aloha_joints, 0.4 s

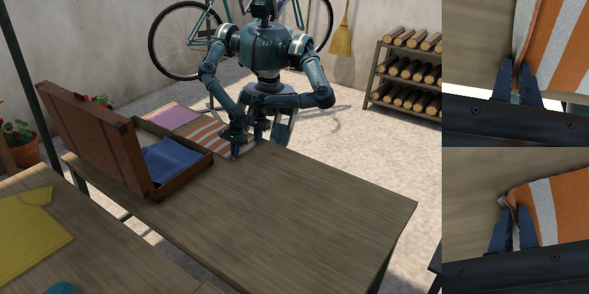R joints 78 -11 -109 52 -94 68 -103, 499 92 15, 9 -1 -100, -17 -98 -1, 10. L joints 69 41 -103 122 59 -76 77, 325 127 15, 6 -1 -100, -18 -98 0, 11. Torso joints 376. Base. Camera 1713 790 1013, -70 -44 -56, -52 85 -2
[1.208, 0.715, -1.799, 2.134, 1.022, -1.331, 1.340, 0.10, 1.367, -0.188, -1.898, 0.911, -1.645, 1.191, -1.806, 0.09, 0.376, 0.000, 0.000, 0.000]

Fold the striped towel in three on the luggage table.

[1.197, 0.691, -1.799, 2.113, 1.024, -1.334, 1.353, 0.06, 1.363, -0.166, -1.906, 0.938, -1.652, 1.181, -1.797, 0.07, 0.375, 0.000, 0.000, 0.000]
